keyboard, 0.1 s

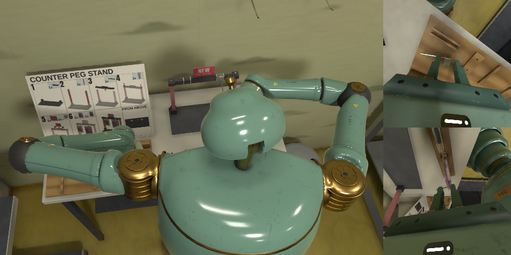R 122 1058 616, -32 93 -18, 46 -1 -89, 18. L -225 1188 537, 0 100 0, -90 0 -44, 32. Base. Camera 1232, 0 86 51, 100 0 0

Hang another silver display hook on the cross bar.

L> f2 w1
